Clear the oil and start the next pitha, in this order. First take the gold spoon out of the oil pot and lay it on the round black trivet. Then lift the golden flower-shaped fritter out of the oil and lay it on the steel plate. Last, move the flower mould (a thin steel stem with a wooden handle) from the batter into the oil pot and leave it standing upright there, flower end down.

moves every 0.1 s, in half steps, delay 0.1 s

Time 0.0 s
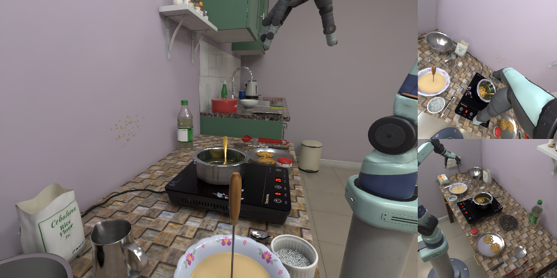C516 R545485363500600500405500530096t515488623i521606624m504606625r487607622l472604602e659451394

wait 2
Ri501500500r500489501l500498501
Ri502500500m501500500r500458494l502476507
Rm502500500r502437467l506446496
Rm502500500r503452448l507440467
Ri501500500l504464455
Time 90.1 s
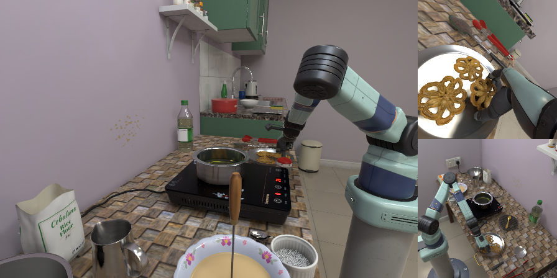C516 R589594496500600503512497599082t515497624i524597626m506590625r490541561l478540555e568499384

Rt500496500i500501501m500505500
Rt500494499i500505499m500512500r500500502l500500501
Rt500494499i500503500r500499503l500499502
Rr500499503l501499503
Rt501500500r500500502
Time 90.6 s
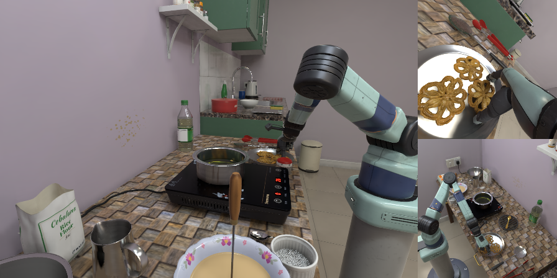C516 R589594496500600503512497599096t515489623i524601626m506603626r490541563l478540557e568500384

Rt500502501i500501500r500500502l500500502
hold
Rl500500501
Rr500500501
hold
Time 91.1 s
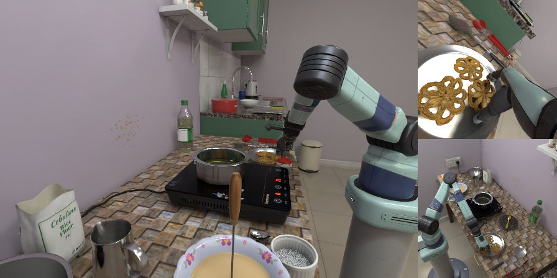C516 R589594496500600503512497599096t515491624i524603625m506603625r490540566l478539559e568500384

hold
R500494500
R500488500
R500476500
R500468500
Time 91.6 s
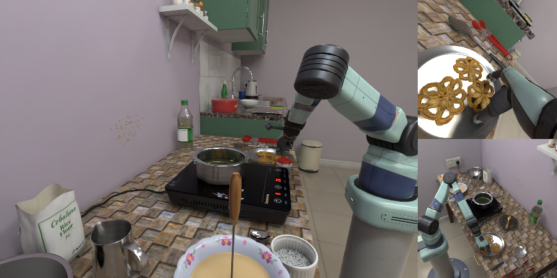C516 R589592496500600503512497599096t515491624i524603625m506603625r490540566l478539559e569499383

R499460499
R494456497500498500500m500499500
R490448493500494500500
R487442488497492500500t500502501m500501500
R481436485497488500500t500506501i499499500m500498500r500500499l500500499
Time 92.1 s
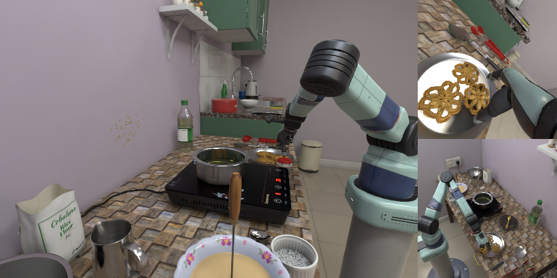C516 R588583495500600503510497599096t515491624i524603625m506603625r490540566l478539559e572497379

R478434482497484500500t500501500m501500500r499500500l501500500
R478436482497484500500t500504501m500498500r500500499l501500499
R478442482497484500500t500499500i500499500r500500501l500500501e529480470
R483450486497486500500t500502501i500498501m500498500r500500499l500500499
R487458488497488500500r500500497l500500498
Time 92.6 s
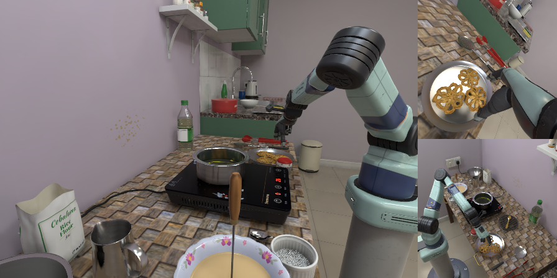C516 R584571492500600501500499600091t515495625i523601626m506601625r490540566l479539559e578492372

R490466490m500499500
R493474493500494500500t500501500r500500497l500501498
R494484497500496500500r500501498l500501498
Rr500501498
Rt500496499i500501499r500500504l501499504
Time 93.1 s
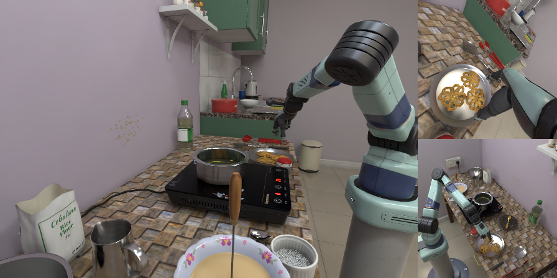C516 R582566490500600501495499600088t515497625i523600626m506600625r490541562l478540556e581490370

Rt500501500i500502499m500498500r500499504l501499503
Rr500500501l500500501
Rt500498500i501505499m500501500r500500501l500500501
R497498494t500499500m500501500
R494494486500496500500t500497499i501502499
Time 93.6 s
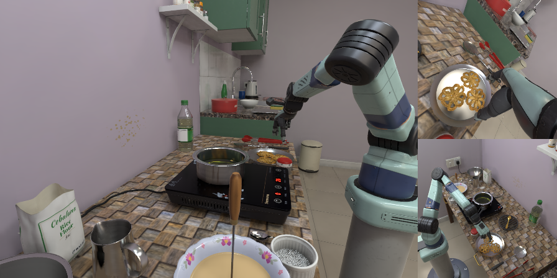C516 R582566490500600500495500600090t515495625i524600626m506600625r490540565l479539559e581490370

R487488473500492500500t500499500i500501500m500499500
R478482459500488500500t500503500i499500500m500497500r500500499l500500499
R466474446500484500500t500501500m500499500r500500501l501500500e537506441
R459468433500480500500t500503501i500498501m500499500r500500499l500500499e547510431
R450460419500474500500t500501500i501496500m500499500r500500501l500500501e559512421
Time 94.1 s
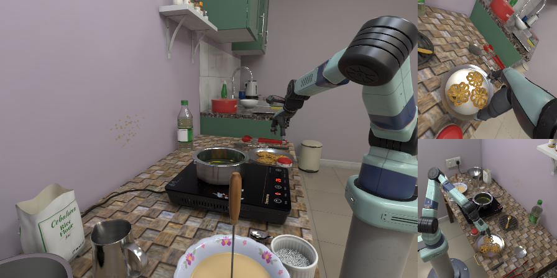C516 R578562482500600501487499599089t515496625i523601626m506598625r490540566l479539559e586491361

R441456405500470500500i500497500e570514415
R435452394500466500500t500501499i500500499m500498500e581516412
R435450388500466500500i500504498e586518416
R435446385499464499500t500499500i501502499m500499500e586516425
R435444388497466500500t500503501i500506499m500497500r500500498l500500498e583512436
